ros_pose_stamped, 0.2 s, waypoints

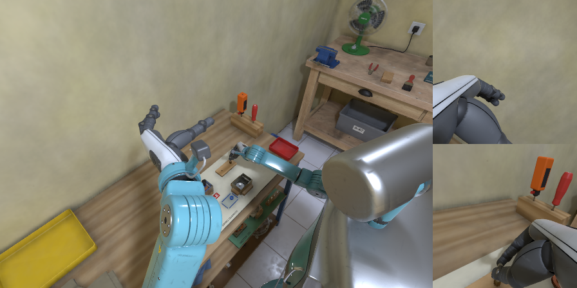R 548 -385 73, 51 17 -84, 32 -95 0, 0, tips 15 39 124, 16 57 125, 6 43 70. L 449 62 705, 16 -98 -8, -99 -17 2, 96, tips 15 12 123, 21 -106 124, 4 -106 125. Base. Camera 198 357 1021, 35 -60 -72, -88 -48 -3
right_pose: {position: {x: 0.5483, y: -0.3850, z: 0.0726}, orientation: {x: -0.948, y: -0.154, z: -0.277, w: 0.044}}
right_gripper: {position: 0.0000}
right_thumb: {thumb_x: 0.0155, thumb_y: 0.0389, thumb_z: 0.1245}
right_index: {index_x: 0.0160, index_y: 0.0570, index_z: 0.1255}
right_middle: {middle_x: 0.0064, middle_y: 0.0434, middle_z: 0.0703}
left_pose: {position: {x: 0.4486, y: 0.0619, z: 0.7048}, orientation: {x: 0.565, y: -0.469, z: 0.513, w: 0.444}}
left_gripper: {position: 0.0960}
left_thumb: {thumb_x: 0.0151, thumb_y: 0.0119, thumb_z: 0.1231}
left_index: {index_x: 0.0212, index_y: -0.1056, index_z: 0.1243}
left_middle: {middle_x: 0.0041, middle_y: -0.1061, middle_z: 0.1253}
base: {forward: 0.0000, left: 0.0000, turn_left: 0.000}

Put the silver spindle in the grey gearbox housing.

right_pose: {position: {x: 0.5481, y: -0.3849, z: 0.0727}, orientation: {x: -0.948, y: -0.154, z: -0.276, w: 0.044}}
right_thumb: {thumb_x: 0.0165, thumb_y: 0.0456, thumb_z: 0.1221}
right_index: {index_x: 0.0170, index_y: 0.0496, index_z: 0.1233}
right_middle: {middle_x: 0.0064, middle_y: 0.0434, middle_z: 0.0673}
base: {forward: -0.0001, left: 0.0002, turn_left: 0.000}
